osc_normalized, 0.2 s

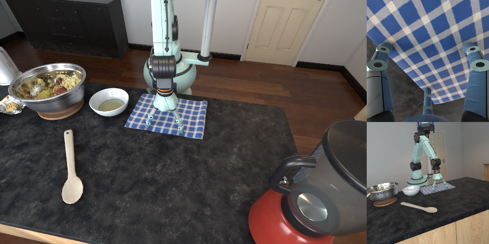R 422 101 16, 1 0 -100, -50 87 0, 142, tips 0 -82 147, 70 41 146, -71 41 147. Camera 944 243 570, -69 -9 -72, -17 99 3

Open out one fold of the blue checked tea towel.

[-0.017, -0.036, 0.000, 0.001, -0.001, 0.060, -1.00, 0.000, 0.000, 0.000, 0.008, 0.001, 0.002, 0.000, 0.000, 0.000]
